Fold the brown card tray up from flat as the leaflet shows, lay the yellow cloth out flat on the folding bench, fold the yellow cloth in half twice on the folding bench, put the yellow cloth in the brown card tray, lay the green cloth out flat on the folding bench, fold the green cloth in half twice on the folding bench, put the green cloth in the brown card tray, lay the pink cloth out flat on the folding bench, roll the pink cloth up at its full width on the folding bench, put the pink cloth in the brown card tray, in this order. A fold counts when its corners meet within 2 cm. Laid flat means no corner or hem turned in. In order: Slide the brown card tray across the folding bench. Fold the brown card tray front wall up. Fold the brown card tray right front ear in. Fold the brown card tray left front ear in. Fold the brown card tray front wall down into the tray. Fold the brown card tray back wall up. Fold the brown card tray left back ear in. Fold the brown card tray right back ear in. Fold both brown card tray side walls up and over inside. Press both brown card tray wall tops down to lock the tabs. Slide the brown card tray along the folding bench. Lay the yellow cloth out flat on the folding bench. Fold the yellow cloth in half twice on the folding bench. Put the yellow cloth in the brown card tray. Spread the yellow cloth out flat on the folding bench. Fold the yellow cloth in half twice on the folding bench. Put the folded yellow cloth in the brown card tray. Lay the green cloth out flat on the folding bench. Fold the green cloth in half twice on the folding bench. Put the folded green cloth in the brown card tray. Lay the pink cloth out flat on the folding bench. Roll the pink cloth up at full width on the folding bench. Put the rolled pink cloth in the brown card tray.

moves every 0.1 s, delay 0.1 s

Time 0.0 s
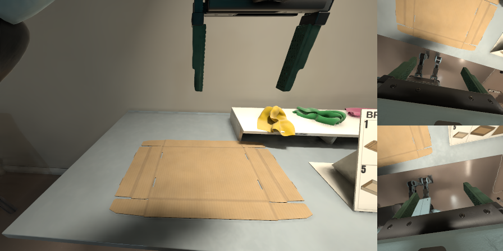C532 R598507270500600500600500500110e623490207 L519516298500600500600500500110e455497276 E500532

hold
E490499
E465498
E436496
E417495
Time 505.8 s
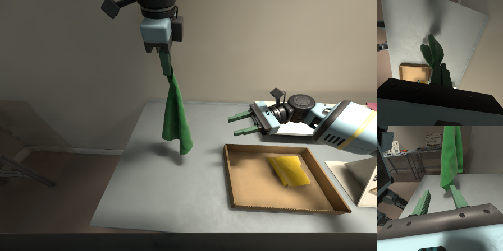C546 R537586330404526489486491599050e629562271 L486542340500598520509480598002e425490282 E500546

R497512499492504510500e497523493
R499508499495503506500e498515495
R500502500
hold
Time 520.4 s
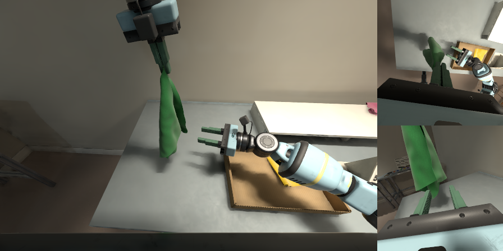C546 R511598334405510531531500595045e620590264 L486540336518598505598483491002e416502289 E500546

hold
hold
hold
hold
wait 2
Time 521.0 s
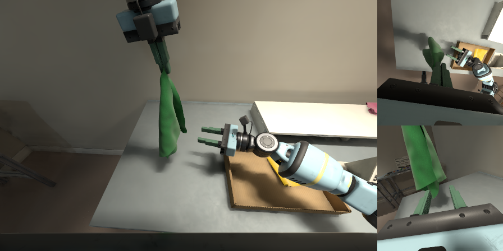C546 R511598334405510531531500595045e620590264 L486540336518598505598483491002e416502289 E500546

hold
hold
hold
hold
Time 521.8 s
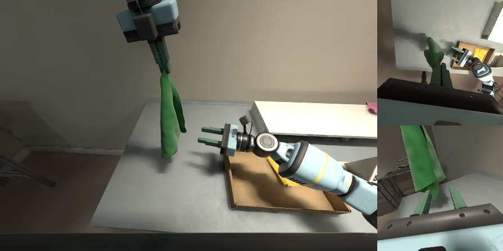C546 R511598334405510531531500595045e620590264 L486540336518598505598483491002e416502289 E500546

hold
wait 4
R494501500500503500495
R489501500500506500490
R486500500500508500500
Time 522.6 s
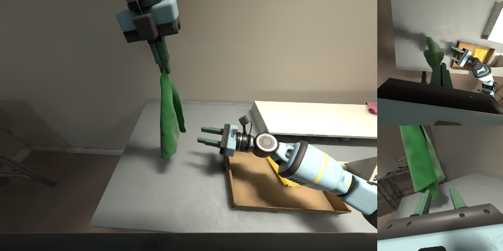C546 R510598334406510533533500594040e620590265 L486540336517598505598483491002e416502289 E500546

R486499499500508500495
R486499499500507501500
R488501500500507500500
R491502502
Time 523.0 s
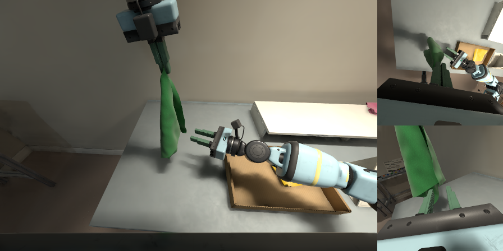C546 R504598333410510543544500590030e620580273 L486540336517598505598483491002e416502289 E500546

R493502505500502499497
R492503505
R491501505
R490501505
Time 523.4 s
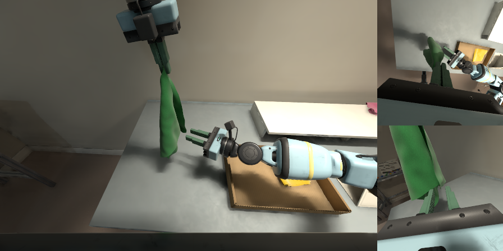C546 R500599335412510547547500588027e616573280 L486540336517598505598483491002e416502289 E500546

R491501505
R495501502
R499500500500500500503
R500500500
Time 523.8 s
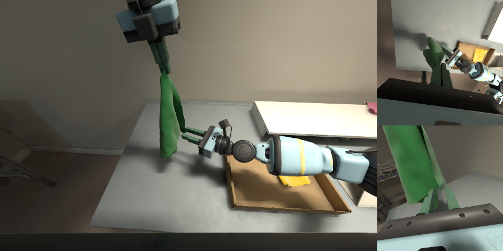C546 R496599337412510547547500588027e613573283 L486540336518598505598483491002e416502289 E500546

R500500500500500500497
hold
hold
hold
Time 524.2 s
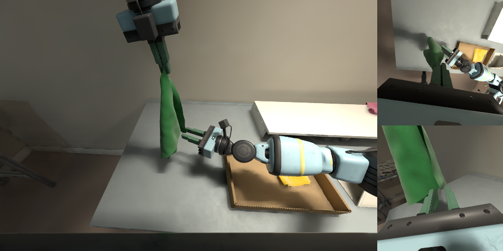C546 R496599337412510547547500588026e613573283 L486540336518598505598483491002e416502289 E500546

R499501501
R497501502500500500496
R496501503
R496501503
R496501502
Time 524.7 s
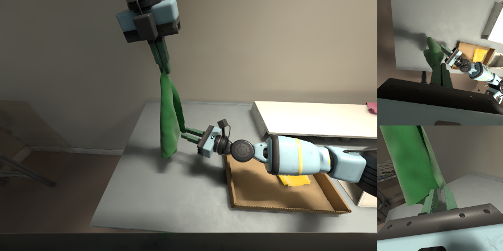C546 R495600338412510547547500588022e612574283 L486540336518598505598483491002e416502289 E500546

R496501503500500500497
R496501504
R496501503
R496501503
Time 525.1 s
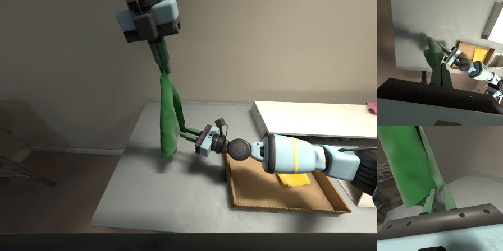C546 R493600339412510547547500588019e610574285 L486540336518598505598483491002e416502289 E500546

R496501503
hold
R499500500500500500497
R500500500500500500508
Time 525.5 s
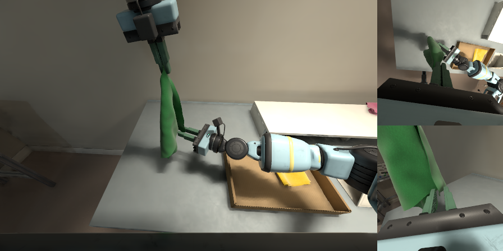C546 R492600340412510547547500588019e609575285 L486540336518598505598483491002e416502289 E500546

hold
hold
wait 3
R500500500500500500495
R500500500500500500496
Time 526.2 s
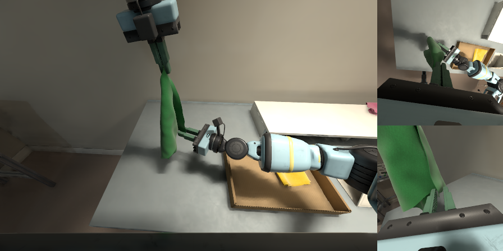C546 R492600340412510547547500588017e609575286 L486540336518598505598483491002e416502289 E500546

hold
hold
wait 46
R500500500500500500496
hold
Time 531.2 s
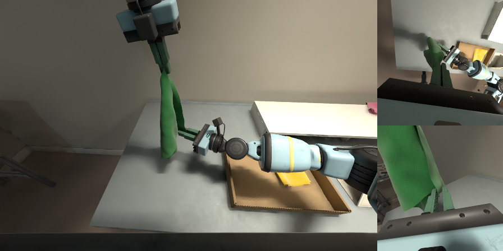C546 R492600340412510547547500588013e609575286 L486540336518598505598483491002e416502289 E500546

hold
hold
R500500500500500500497
hold
hold
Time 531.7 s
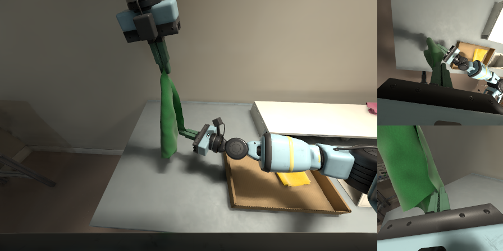C546 R492600340412510547547500588002e609575286 L486540336518598505598483491002e416502289 E500546

hold
hold
hold
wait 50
R503497498499498496500 L495500498500500499500
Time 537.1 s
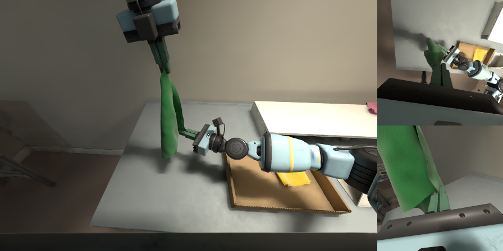C546 R492600340412510547547500588002e609575286 L486540336518598505598483491002e416502289 E500546

R507494495498497493500 L490500495500501498500
R509492494498497491500 L487500494500501498500
R509494494498497491500 L487501494500501498500
R508494495498497491500 L488501494500501498500
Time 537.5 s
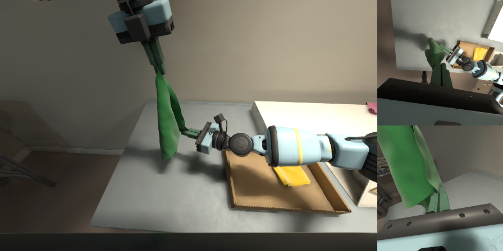C546 R494598338412519544544498590002e611563288 L482540335520598505598481490002e411503288 E500546

R508494494498498491500 L489502494499501498500
R508492494498498491500 L489502494499501498500
R507492494498497491500 L488502495500501498500e485501493
R506492494498497491500 L488502495500501498500
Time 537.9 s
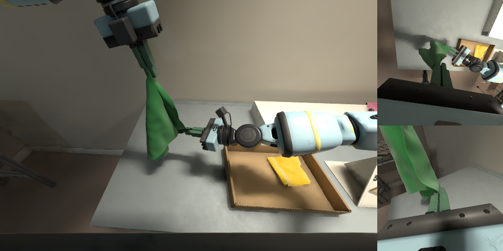C546 R498595336414532540540495591002e611545290 L477540332523597504597478488002e404505286 E500546

R506492493498497491500 L489502494500501497500
R507493493498497490500e488456498 L489504494
R506491494498497490500e486456497 L489504495500501498500
R507491494498497491500e488462494 L489505495499501498500e487506494
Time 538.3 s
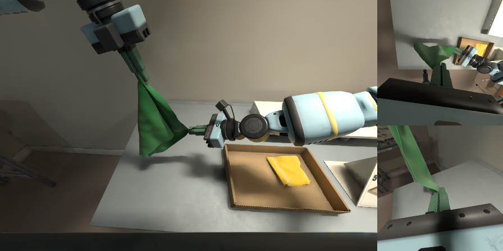C546 R501592333418545535535492593002e608527290 L472542330526596504596474487002e397507283 E500546

R507492494497497491500 L490506495499501498500
R506488495498497491500 L492501495501501497500
R506493494498497491500 L491506495
R505492494498497491500 L491505495500500498500
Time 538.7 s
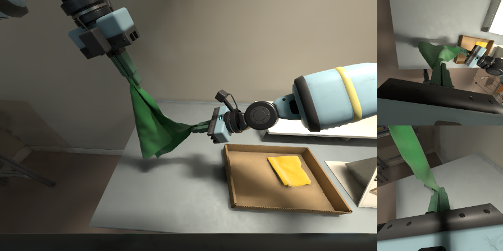C546 R504587330423557530530491595002e603511286 L468543327530595503595471485002e391508280 E500546

R505491494498498491500 L491506495499501497500
R504491493498497491500e492480492 L492506495
R504491493498497491500e496486493 L492506495500501498500
R504491495498497491500e497489494 L492507495500501498500
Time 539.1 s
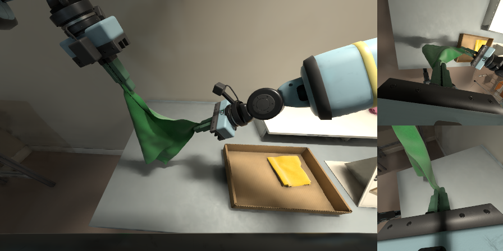C546 R506584327431568525524490596002e599502282 L464546325533594502593468485002e386512278 E500546

R504493494498497491500e497492495 L492510494499501498500
R503491494498497491500e499493495 L492508494500501497500
R503491494498497491500e500496497 L492508494500501497500
R503491494498497491500e500497498 L493508495500501498500
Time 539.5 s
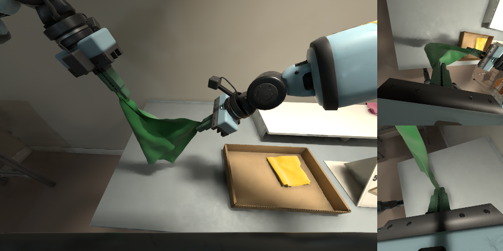C546 R508580325440577520519490598002e598498280 L460550323536593502592464483002e381515275 E500546

R503491493498497491500e500498498 L493509495500501498500
R502492493498497491500e499500500 L493510495500501498500
R502492494498497491500e499501501 L493510495500501498500
R502491494498497491500e498501502 L494509495500501498500
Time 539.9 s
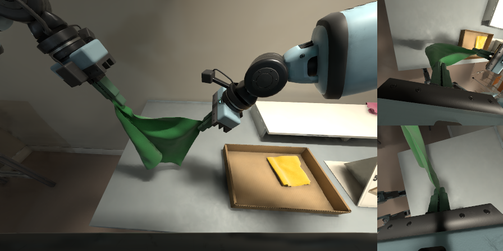C546 R509576321450586515513491599002e598497279 L457554320539592501590462482002e376519272 E500546

R502492493498498491500e498502503 L494510495499501497500
R501491493499497491500e497502504 L495510495
R501491493498497491500e495502505 L496511495500501498500
R501491494498497491500e494501504 L496510495500501498500
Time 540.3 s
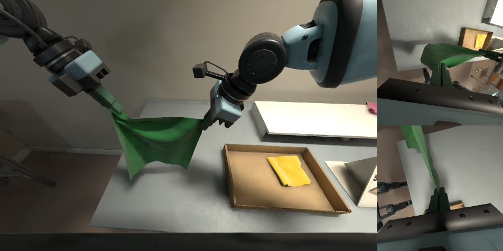C546 R510572319462592511507491599002e597498280 L455558318543591500589458481002e373522269 E500546

R501491494498497491500e491498503 L495510495500501497500
R500490494498498491500e490498504 L496510494500501497500
R499490494498498492500e491500504 L497509494500501498500
R500496496498498495500e495502504
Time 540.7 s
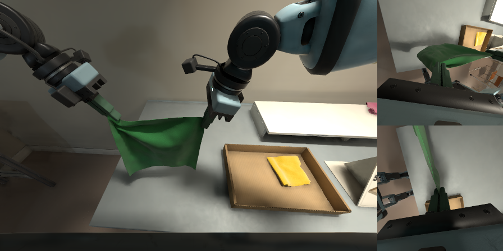C546 R511568316475597507502494600002e593497282 L453563316546589500587455479002e370526266 E500546

R501499499 L500502499
hold
hold
hold
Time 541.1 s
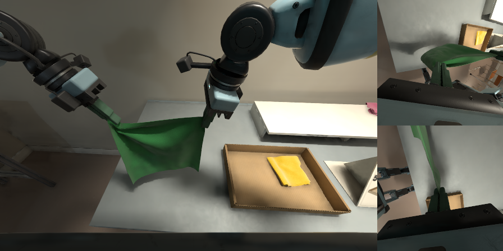C546 R511567315479598505500495600002e592498283 L452565315547588500586454479002e369527265 E500546

hold
hold
hold
hold
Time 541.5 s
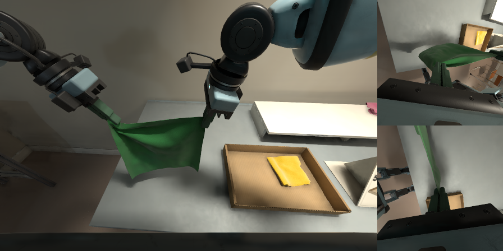C546 R511567315479598505501495600002e592498283 L452564315547588500586454479002e369527265 E500546

hold
hold
hold
hold
